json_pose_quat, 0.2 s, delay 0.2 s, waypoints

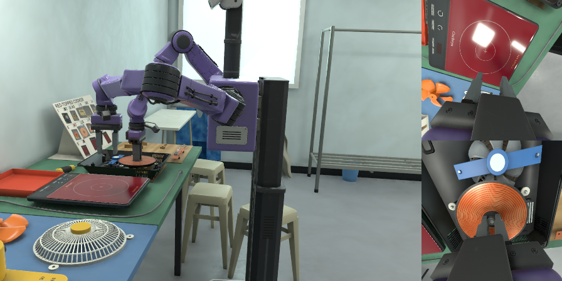R 433 -132 63, 0 0 -100, -9 -100 0, 17. L 465 205 179, 0 1 -100, -100 -7 0, 41. Base. Camera 108 1468 510, 1 -98 -22, -100 -1 4
{"right": {"position": [0.433, -0.132, 0.063], "rotation": [0.001, 0.999, -0.045, 0.001], "gripper": 0.017}, "left": {"position": [0.465, 0.205, 0.179], "rotation": [0.001, -0.733, 0.681, 0.003], "gripper": 0.041}, "base": [0.000, 0.000, 0.000]}

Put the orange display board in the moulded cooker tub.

{"right": {"position": [0.433, -0.132, 0.062], "rotation": [0.001, 0.999, -0.044, -0.002], "gripper": 0.026}, "left": {"rotation": [0.000, -0.728, 0.685, 0.003]}}
